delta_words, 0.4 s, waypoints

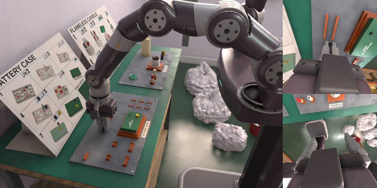R 208 419 1043, 0 100 0, 18 0 98, 94. L -136 597 635, 0 100 0, 97 0 -24, 11. Camera 1418, 0 58 82, 100 0 0

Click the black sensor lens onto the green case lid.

R right 0 tipaway 0 L right 1 up 20 away 1 tipaway 0 close 11
